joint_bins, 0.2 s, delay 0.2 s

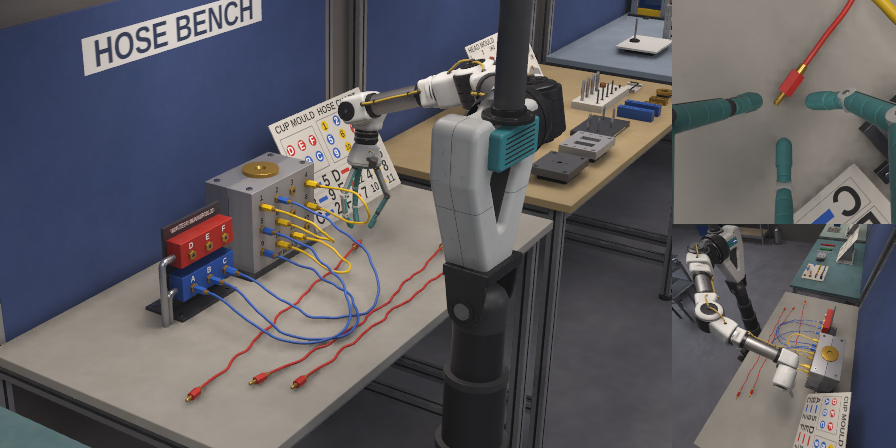R joints 78 49 -100 55 105 -71 -17, 618 -494 58, -4 17 -98, 94 34 2, 43, tips 0 -28 200, 24 14 199, -24 14 199. Torso joints 501. Base. Camera -831 1565 1159, 54 -74 -40, -80 -60 0

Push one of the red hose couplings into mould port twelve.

125 127 127 134 126 133 136 63 128 128 128 128 128 128 128 128 128 128 128 128 128
